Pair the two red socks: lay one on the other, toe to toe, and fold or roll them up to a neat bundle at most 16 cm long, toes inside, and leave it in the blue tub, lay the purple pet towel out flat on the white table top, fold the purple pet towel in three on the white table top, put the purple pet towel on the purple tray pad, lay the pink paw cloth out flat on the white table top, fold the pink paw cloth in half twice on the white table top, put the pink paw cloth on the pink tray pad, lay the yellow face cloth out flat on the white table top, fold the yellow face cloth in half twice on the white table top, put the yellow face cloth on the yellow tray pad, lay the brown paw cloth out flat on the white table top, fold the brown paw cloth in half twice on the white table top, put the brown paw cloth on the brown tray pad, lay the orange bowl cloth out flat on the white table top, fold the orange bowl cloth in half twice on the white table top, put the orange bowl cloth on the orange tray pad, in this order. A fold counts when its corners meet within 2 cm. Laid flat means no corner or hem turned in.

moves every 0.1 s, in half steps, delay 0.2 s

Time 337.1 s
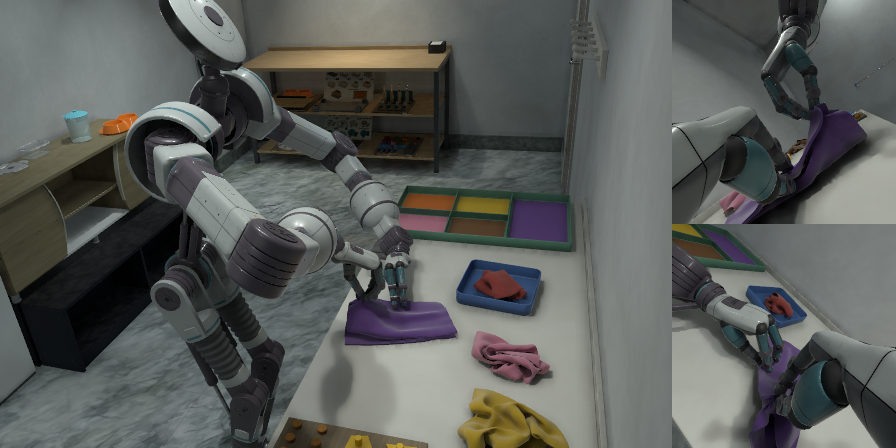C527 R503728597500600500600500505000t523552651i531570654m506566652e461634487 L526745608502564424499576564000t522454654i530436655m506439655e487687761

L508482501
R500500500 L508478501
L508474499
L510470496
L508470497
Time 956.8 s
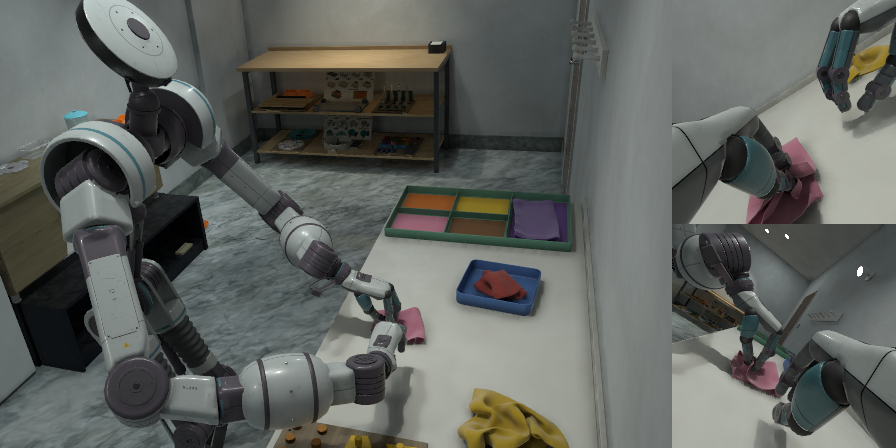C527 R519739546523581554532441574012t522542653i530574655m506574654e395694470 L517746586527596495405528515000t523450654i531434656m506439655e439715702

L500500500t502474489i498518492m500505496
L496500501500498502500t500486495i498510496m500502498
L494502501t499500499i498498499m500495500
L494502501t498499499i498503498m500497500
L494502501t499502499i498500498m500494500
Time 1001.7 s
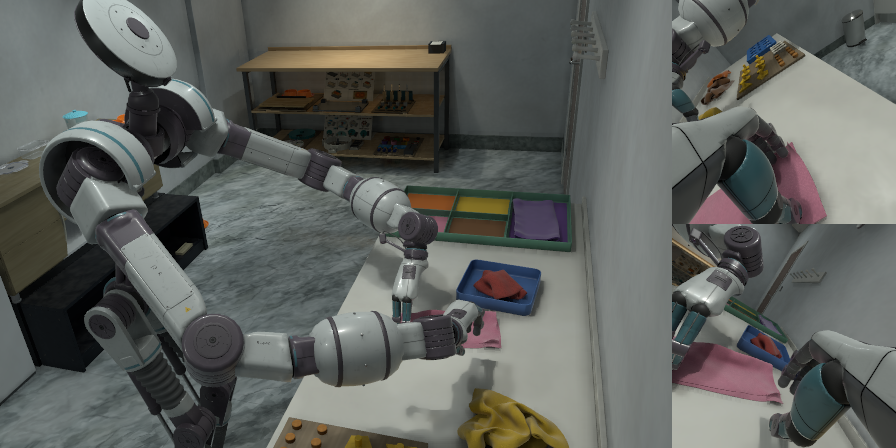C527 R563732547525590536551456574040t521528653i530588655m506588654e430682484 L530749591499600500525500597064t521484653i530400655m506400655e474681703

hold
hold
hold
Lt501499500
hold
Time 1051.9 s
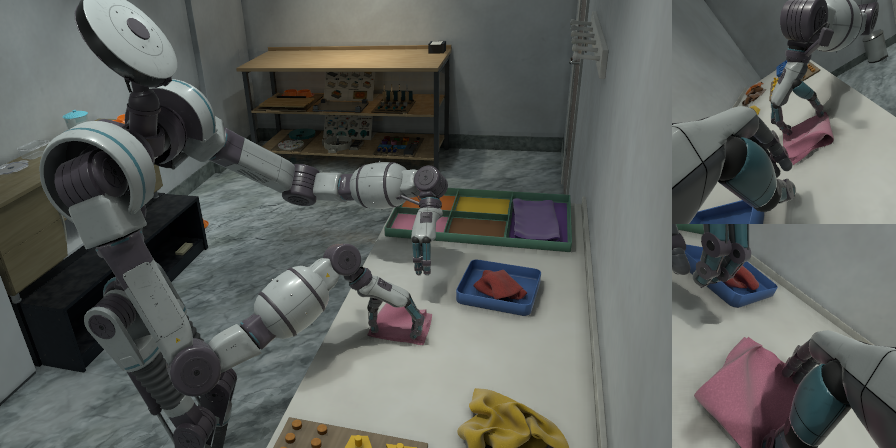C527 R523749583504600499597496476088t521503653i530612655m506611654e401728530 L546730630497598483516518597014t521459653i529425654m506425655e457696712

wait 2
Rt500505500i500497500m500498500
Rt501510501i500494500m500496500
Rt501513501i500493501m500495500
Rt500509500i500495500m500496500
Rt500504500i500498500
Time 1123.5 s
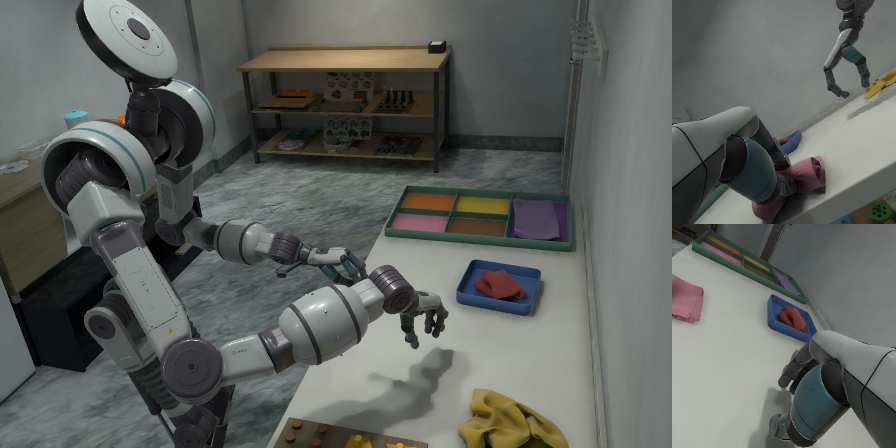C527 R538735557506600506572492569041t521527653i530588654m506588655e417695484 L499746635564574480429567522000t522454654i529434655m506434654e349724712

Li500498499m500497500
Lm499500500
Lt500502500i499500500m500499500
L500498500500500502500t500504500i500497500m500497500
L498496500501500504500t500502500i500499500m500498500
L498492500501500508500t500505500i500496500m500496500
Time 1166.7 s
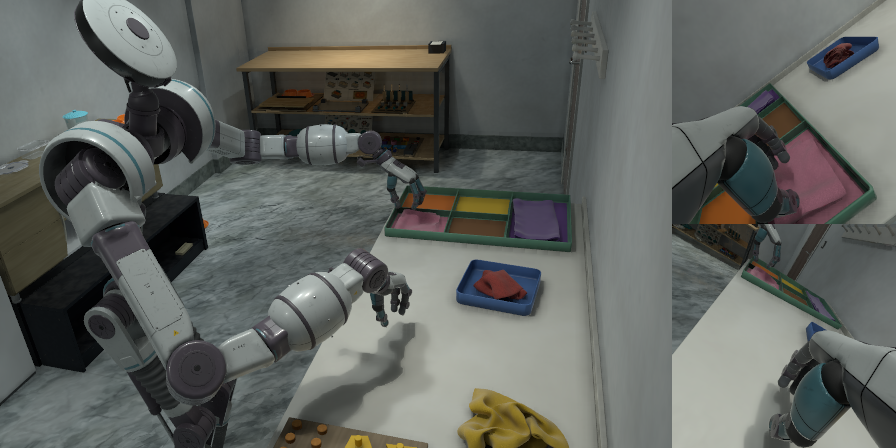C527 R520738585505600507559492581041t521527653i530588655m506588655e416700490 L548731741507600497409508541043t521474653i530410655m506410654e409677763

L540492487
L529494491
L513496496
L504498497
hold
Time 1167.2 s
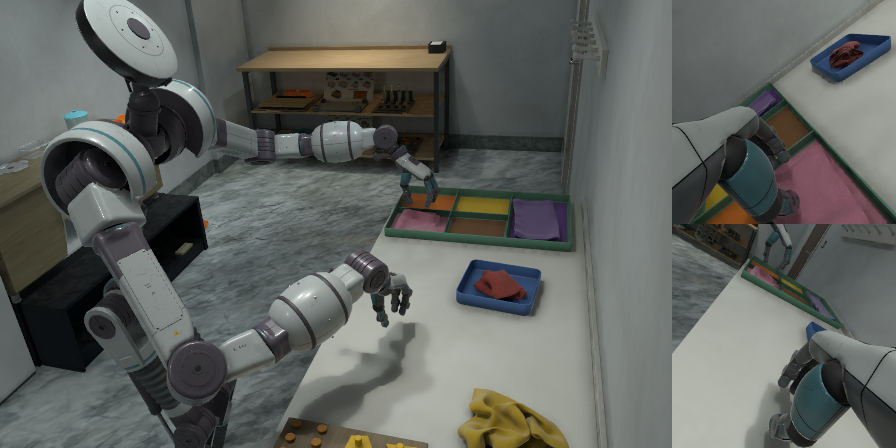C527 R520738585505600507559492581041t521527653i530588655m506588655e416700490 L557728738503600498409504541044t521474653i530410655m506410654e420677758

hold
L511502506502500502500i500501500m500501500
L523504514503500504500t500499500i500502500m500502500
L536504522503500506500
L545506527503500508500t500497500i500502500
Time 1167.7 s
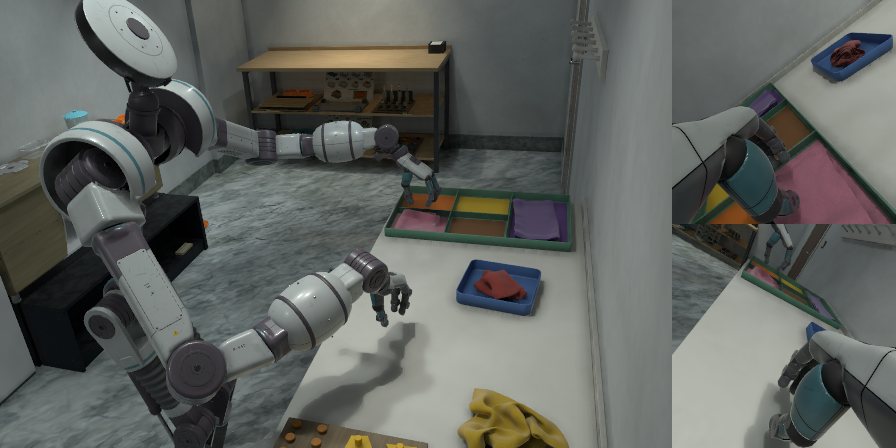C527 R520738585505600507559492581041t521527653i530588655m506588655e416700490 L559729739502600499409502541043t521474653i530411655m506411654e423677757

L552504531503500508500
L555506533503500508500t500492499i500505499m500502500
L557506535505498507500t500498500i500502500m500503500
L559506534505498507500t500495499i500504499m500502499
L556506533505500507500t501488497i500508498m500505499
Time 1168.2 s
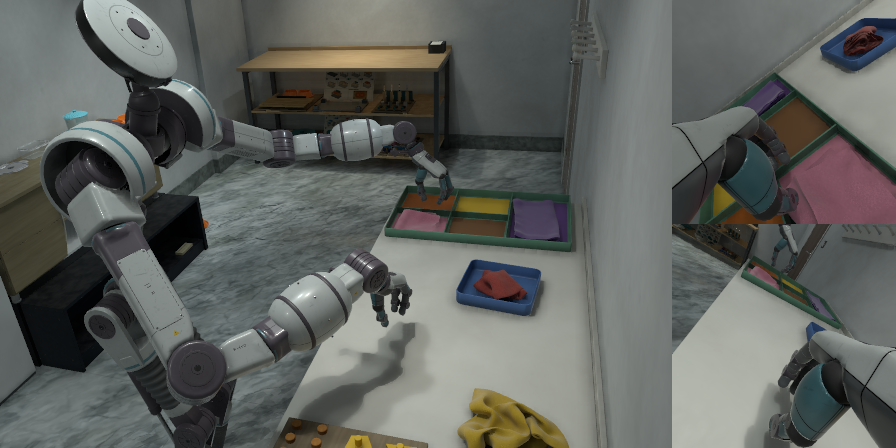C527 R520738585505600507559492581041t521527653i530588655m506588655e416700490 L572730747495600501409495541033t522468653i530415654m506413654e441676748

L550504528505500507500t500499500i500502500m500502500
L538502522505500505500t500499500m500501500
L527502518505500503500t500495499i500503500m500502500
L516502511504500501500t500502501i500499501m500500501
Lt500505501
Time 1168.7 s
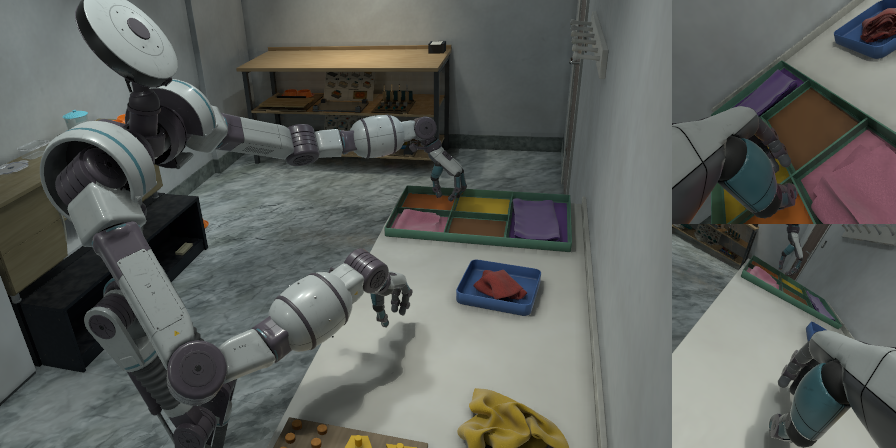C527 R520738585505600507559492581041t521527653i530588655m506588655e416700490 L583732754489599504410488541025t522463652i530419654m506416654e459669736

hold
hold
Li500499500
hold
L498500498500494500500
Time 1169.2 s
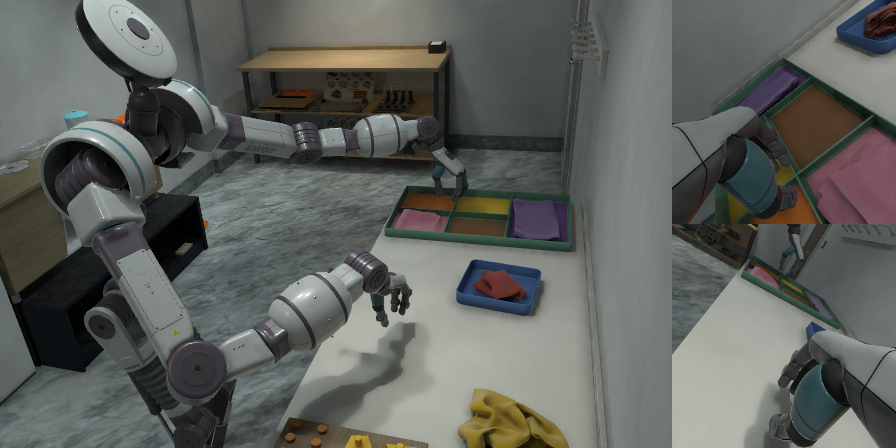C527 R520738585505600507559492581041t521527653i530588655m506588655e416700490 L584732755489599505410488541030t522467653i530417655m506416655e460668735

L495500497500486498500
L491498494500480498500
L486498492500474498500i500499500
L486498492499470496500
L488500490499468496500m500499500
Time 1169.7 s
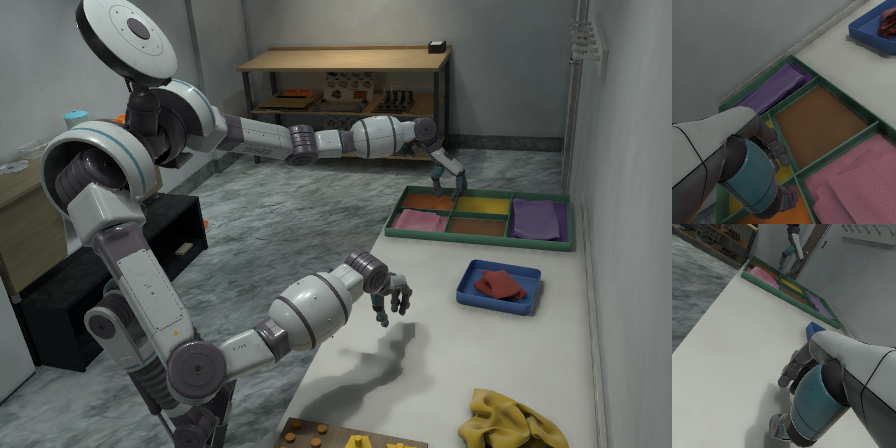C527 R520738585505600507559492581041t521527653i530588655m506588655e416700490 L582731754489599504405489528031t522467653i530417655m506416655e454672739

L488500488499468496500
L488500488499468496500t500501501
L486502490499468496500t500501501
L486500490499466496500t500501500i500499500e469506520
L486498490499466496500
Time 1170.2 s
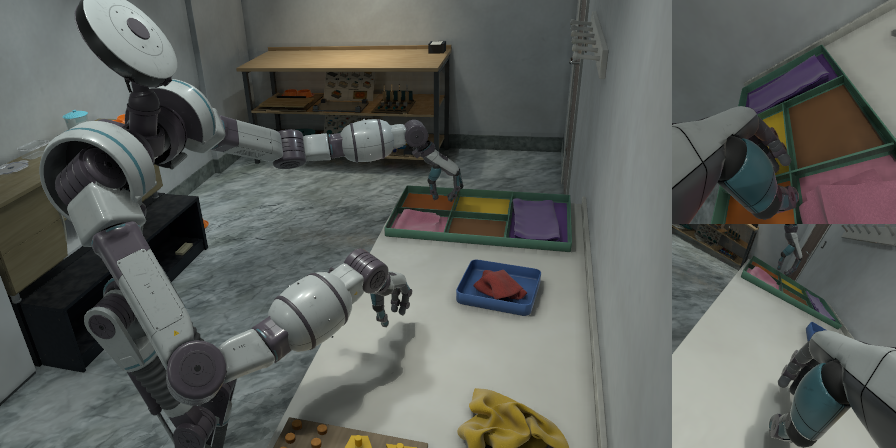C527 R520738585505600507559492581041t521527653i530588655m506588655e416700490 L579731751492600500400492499032t521468654i530416655m506415655e444676745

L486498490500468498500
L486502490500468498500t500501500m500499500
L486502490500466498500i500499500
L486502490500466500500t500501500
L486504490500468502500t500501500
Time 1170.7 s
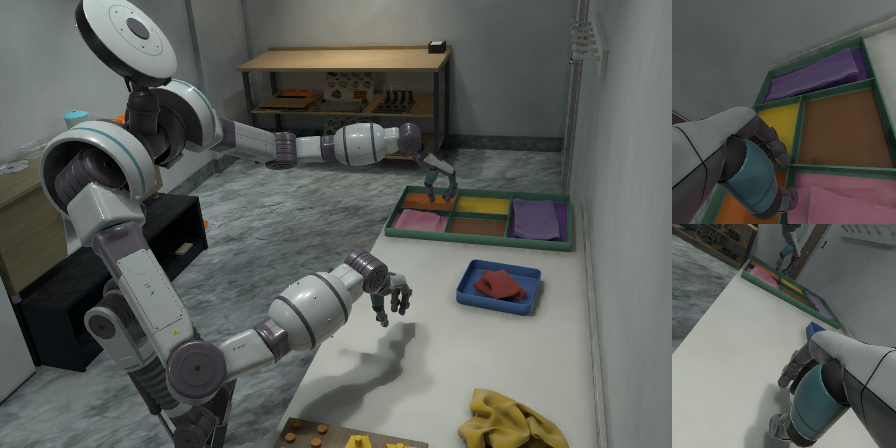C527 R520738585505600507559492581041t521527653i530588655m506588655e416700490 L576731749495600498404495471034t521469653i530415655m506415655e439678748

L486504490500468502500m500499500
L484508489500468502500t500501500
L484510489500466502500
L484510491500466502500i500499500
L488510492500468502500t500501500
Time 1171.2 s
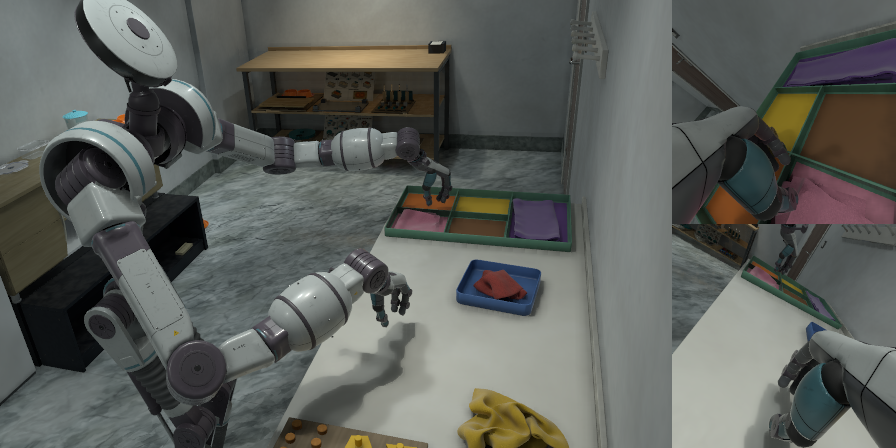C527 R520738585505600507559492581041t521527653i530588655m506588655e416700490 L571733746495600496419494441036t521470653i530414655m506414655e437682746

L491514494500468502500m500499500
L493516495500468502500
L495520495500468502500
L497530496500472502500
L500538498502480502500
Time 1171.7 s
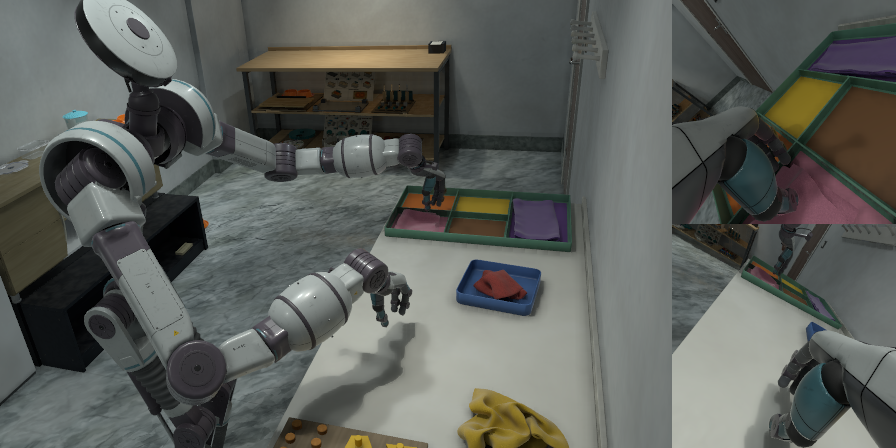C527 R520738585505600507559492581041t521527653i530588655m506588655e416700490 L569736744496600494440493420038t521471653i530413655m506413655e439687740

L500538500502486502500
L500530502502490500500
L500518500500494500500
hold
hold
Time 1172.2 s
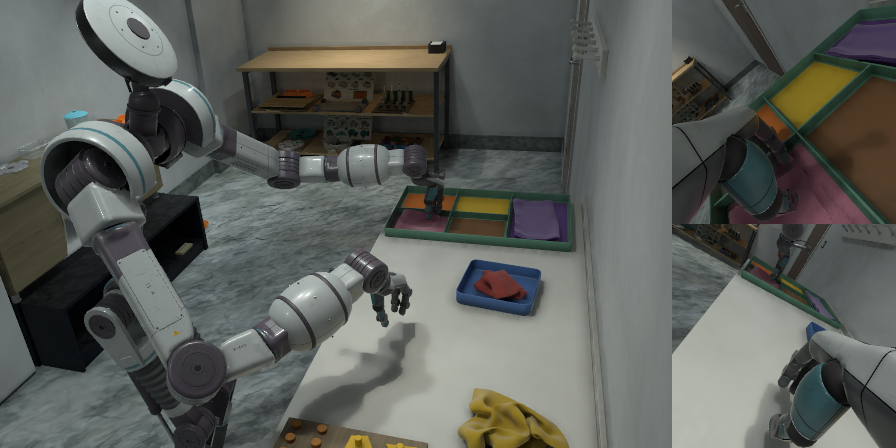C527 R520738585505600507559492581041t521527653i530588655m506588655e416700490 L569744744496600494451493413038t521471653i530413655m506413655e442691735

hold
L500506500
L500512500
L500514498
L500510498
L500508500
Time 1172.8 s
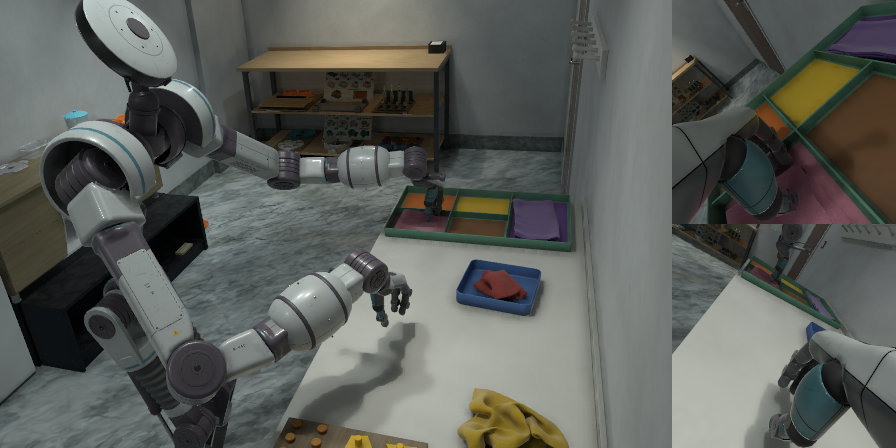C527 R520738585505600507559492581041t521527653i530588655m506588655e416700490 L569746744496600494451493413038t521471653i530413655m506413655e442691735

L500506500
L500506500
L500506500m500499500
hold
hold
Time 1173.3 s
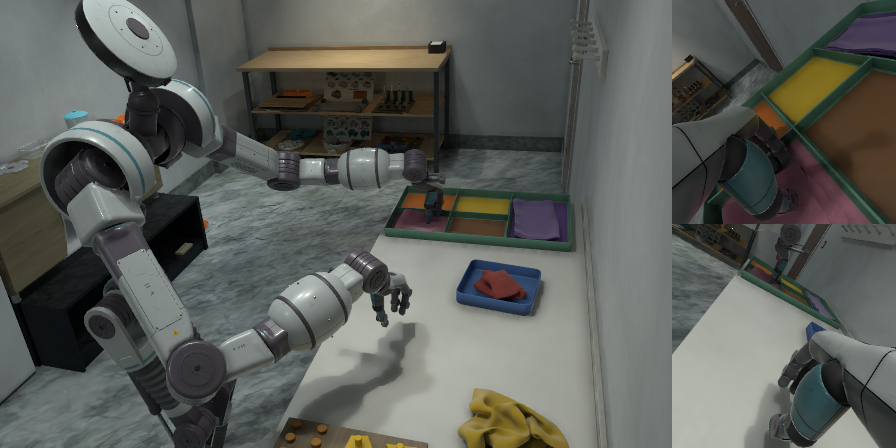C527 R520738585505600507559492581041t521527653i530588655m506588655e416700490 L569747744496600494451493413037t521471653i530413655m506414655e442692734

hold
Lt500498500i500502500m499500500
hold
L500502502t500497500i500503500m500502500
Lt501494499i500505499
Lt501487497i500509498m500504499e501494506
L502500502t502477494i500515496m500507498
L503500504498500500500t502480494i500513496m500507498
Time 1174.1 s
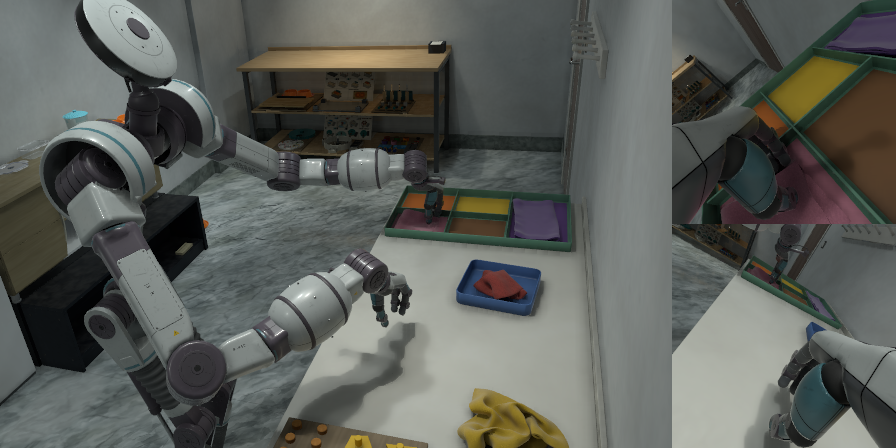C527 R520738585505600507559492581041t521527653i530588655m506588655e416700490 L569748744496600494451493413031t521468653i530416655m506416654e441692734

L503500506t502480493i499514495m500508497
L503500506498500500500t498514505i500493503m500498502
L503500504t498513504i500492503
L503500504498500500500t500501501i500501500m500500501
L503500506498500502500t502482494i500513496m500507498
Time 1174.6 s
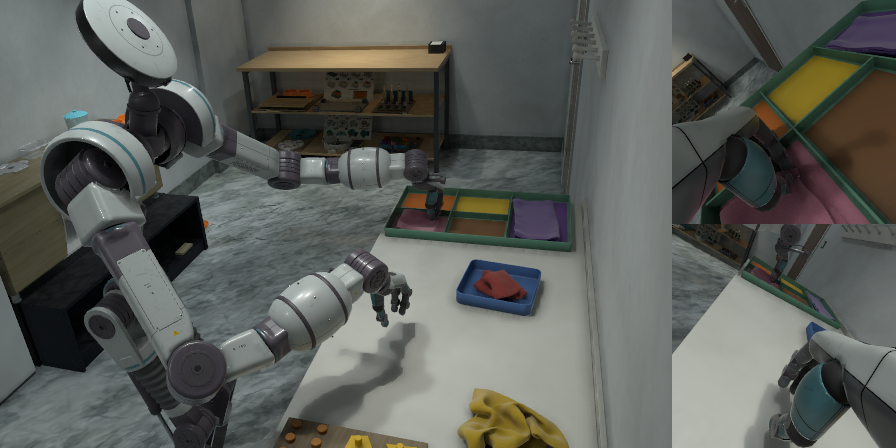C527 R520738585505600507559492581041t521527653i530588655m506588655e416700490 L569748745496600493451492413007t522453650i530427653m506423653e442691735

L503500506t502482495i500512497m500506499
L503502504498500500500t500495499i500503500m500502500
L500502502498500500500t499502501i500500501m500499501
L500500502t499503502i500499501
L500500502t499505502i500498501m500498501
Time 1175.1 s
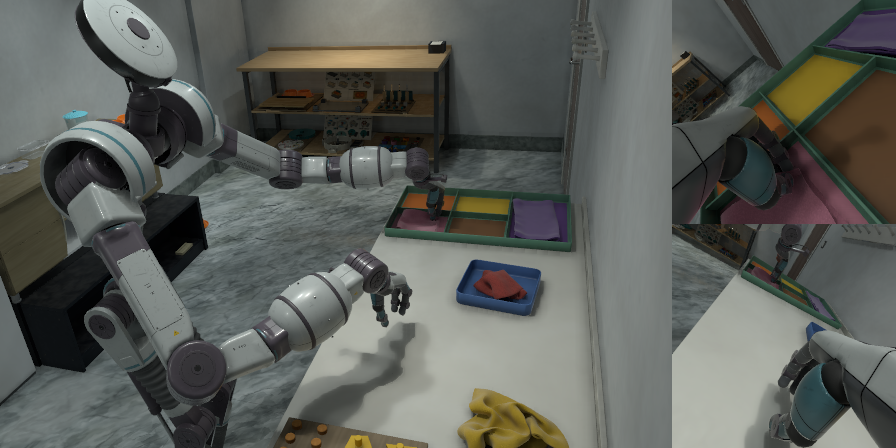C527 R520738585505600507559492581041t521527653i530588655m506588655e416700490 L570748746495599491451490413001t523450650i530430653m506428653e443690734

hold
Lm500499501
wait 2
L501500504i500501500
L503500504t500498500
L503500506t501494498i500504499m500501500
L503502504t501488496i500508497m500503499
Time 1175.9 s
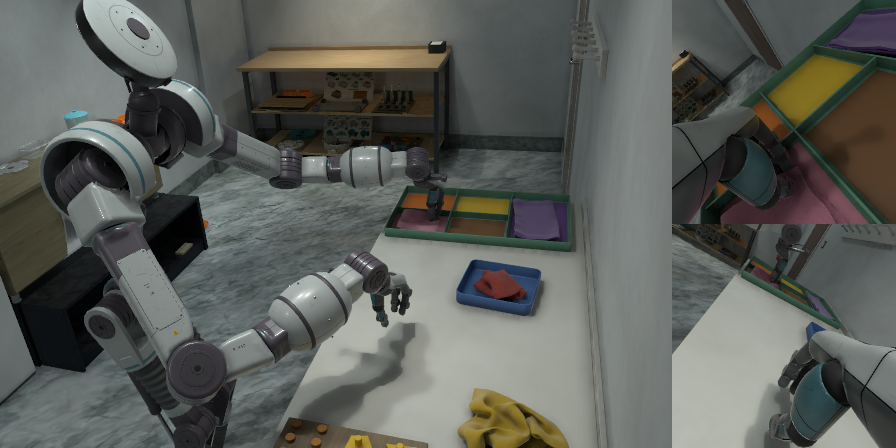C527 R520738585505600507559492581041t521527653i530588655m506588655e416700490 L570748746495599491451490413006t522455652i530428654m506428653e443690734

L503502506t501485495i500510497m500504499
Lt501486495i499509497m500503499
L503502506t502483494i499511496m500504499
L503502506498500500500t502481493i499513495m500505498
Lt502478491i500515494m501505498
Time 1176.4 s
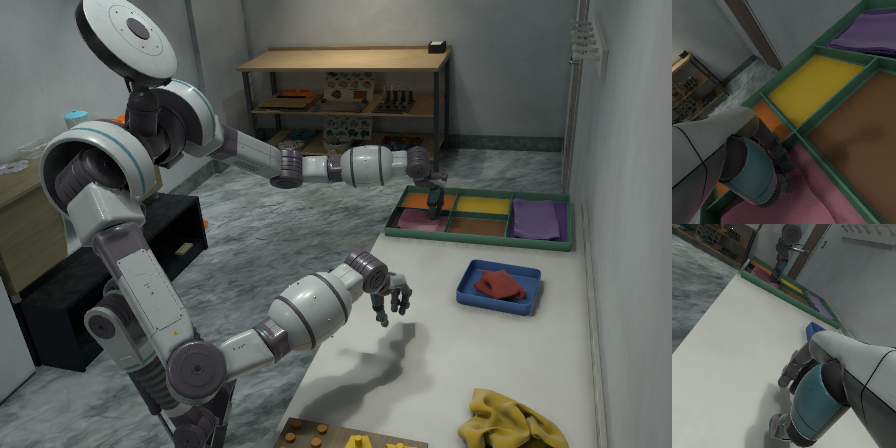C527 R520738585505600507559492581041t521527653i530588655m506588655e416700490 L570748747495599491451490413000t522450651i530431653m506430653e444690734

L501502504t503475489i500518493m501507497
hold
hold
Lt502474489m500507497
hold
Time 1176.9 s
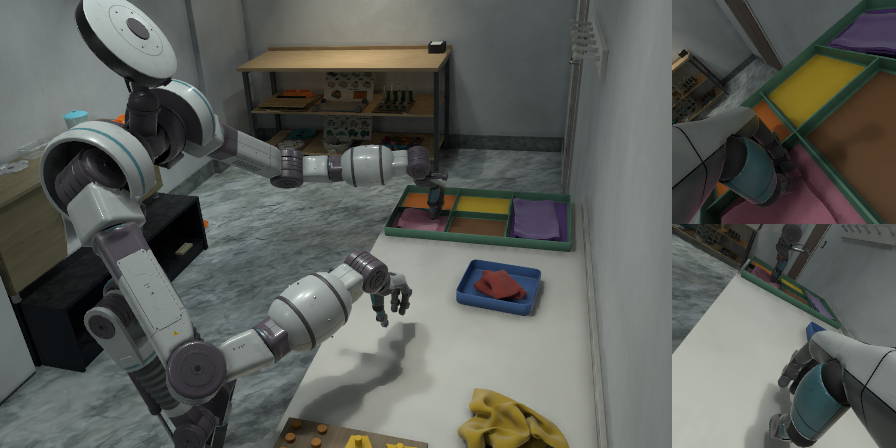C527 R520738585505600507559492581041t521527653i530588655m506588655e416700490 L571748748495599491451489413000t523450652i531431654m506432653e444689734

hold
Lt502474489i498519492
hold
L500498500i499519492
L500496500m500507497
L502496502t503473489
L501496506t502476490i500517493
L501496506t501483493i499513495m501504498
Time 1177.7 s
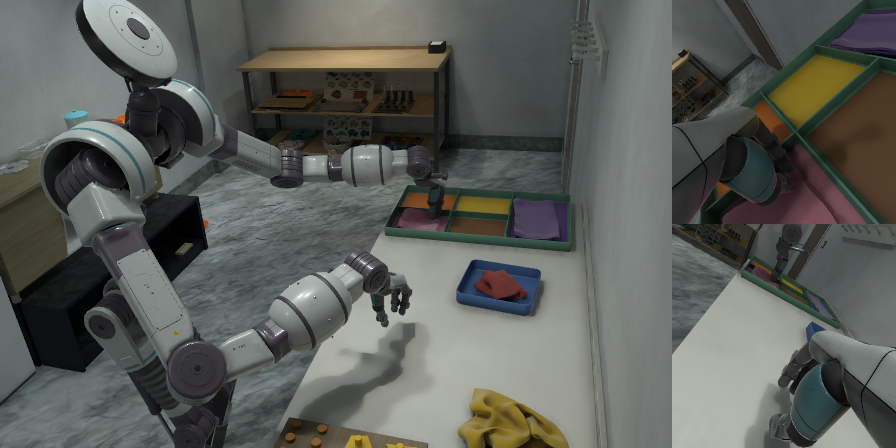C527 R520738585505600507559492581041t521527653i530588655m506588655e416700490 L571747748495599491451489413000t522450652i529431654m506432653e444689734

L499498508t500489496i499510497m501502500
Lt500491497i499508497m500499501
Lt500498499i500504498m500497501
Lt499504501i500499500m500494502
Lt499507501i500497500m500494502
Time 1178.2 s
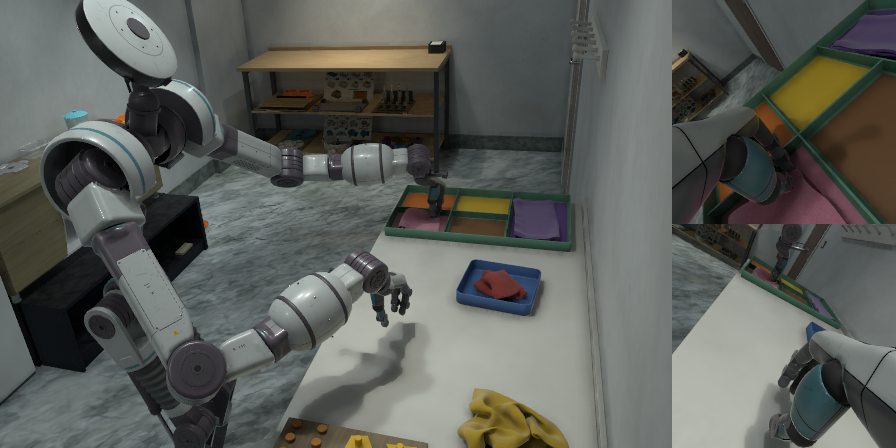C527 R520738585505600507559492581041t521527653i530588655m506588655e416700490 L571747749495599490451489413000t522450652i530431654m506434653e444689735

Lt499507501m500493502
Lt500503501i500499501m500495502
Lt500503500i500497500m500492501
L500500502t500501500i500499500m500493502
L500496502t500503500i500497500m500491501
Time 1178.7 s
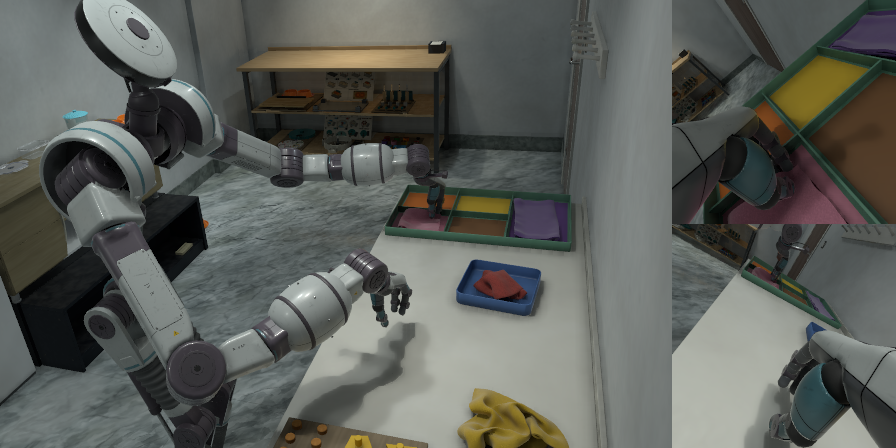C527 R520738585505600507559492581041t521527653i530588655m506588655e416700490 L571746749495599491452489413007t521456653i530428655m506429654e444689735

L502492502t500503500i500497500m500493501
L502486502t500504500i500496500m500492500
L500482500t500506500i500495500m500491500
L498486500m500497500
Lm500502500
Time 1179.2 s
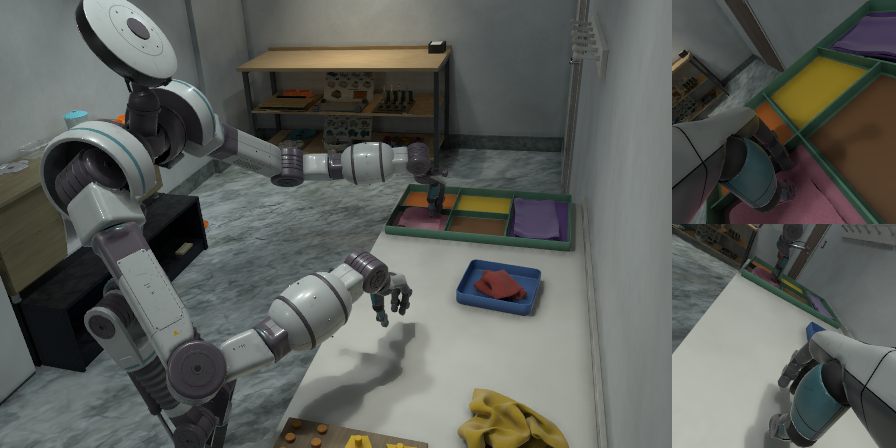C527 R520738585505600507559492581041t521527653i530588655m506588655e416700490 L571744750495599491451489413019t521460653i530423655m506418655e444688735

Li500499500m500504500
hold
Lm500502500
L502498500504498499500
L505496503508496497500
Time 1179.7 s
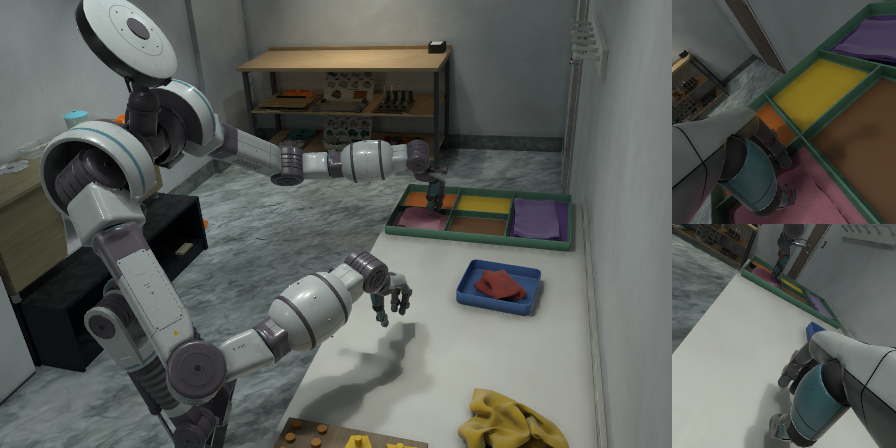C527 R520738585505600507559492581041t521527653i530588655m506588655e416700490 L571743750495599490451489413025t521464653i530420655m506419655e444688736

L507494505513492494500
L507494507517488493500m500499500
L510492508521486492500
L512490510525486490500
L512490510525486490500i500499500
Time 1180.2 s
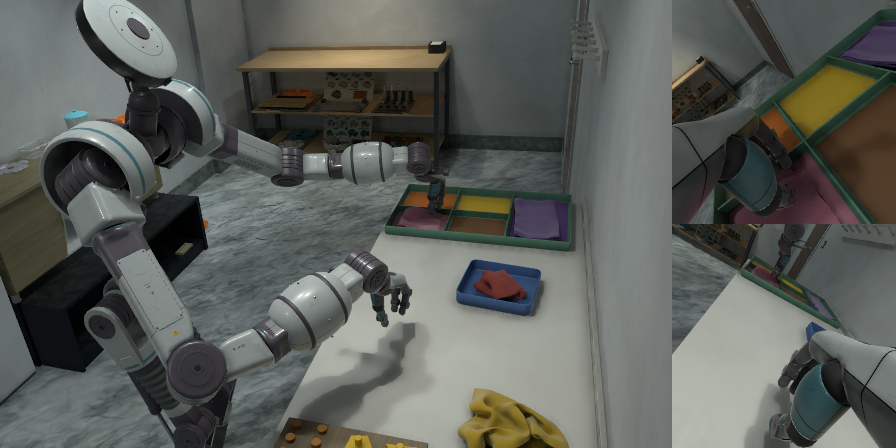C527 R520738585505600507559492581041t521527653i530588655m506588655e416700490 L572742751499600500457500410024t521465653i530420655m506420655e445688734

L512492508523486490500
L510494508519488493500
L507496507515490493500
L505498505510494496500
hold
